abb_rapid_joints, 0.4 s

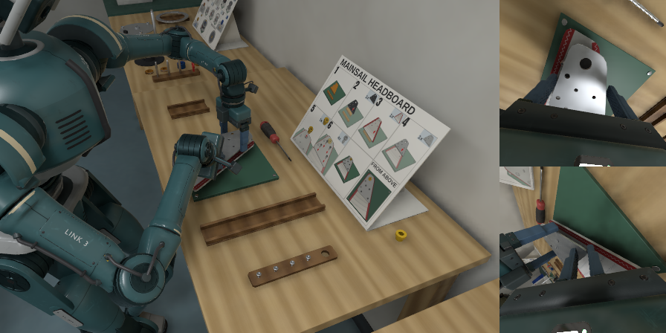R joints 47 11 -70 107 -133 63 94, 370 156 907, 15 69 -71, -16 -69 -71, 19. L joints 62 60 -68 116 -103 94 92, 399 261 910, -1 0 -100, 63 -78 -1, 93. Torso joints 404. Base. Camera 502 -637 1541, -5 77 -63, 100 6 0
T_ROB_R: MoveAbsJ [46.7,11.2,-70.0,106.7,-132.5,63.4,94.4], vmax, fine, tool0;
T_ROB_R: g_MoveTo 19.0;
T_ROB_L: MoveAbsJ [61.9,59.9,-68.1,115.8,-103.0,93.8,92.0], vmax, fine, tool0;
T_ROB_L: g_MoveTo 92.9;
Set_torso [404.4];
Set_base [0.0,0.0,0.0];

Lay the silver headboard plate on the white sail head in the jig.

T_ROB_R: MoveAbsJ [46.2,8.4,-71.0,103.8,-134.1,62.4,94.6], vmax, fine, tool0;
T_ROB_R: g_MoveTo 18.1;
T_ROB_L: MoveAbsJ [60.7,62.6,-68.0,115.7,-103.2,91.9,88.9], vmax, fine, tool0;
T_ROB_L: g_MoveTo 84.0;
Set_base [0.0,0.1,0.0];
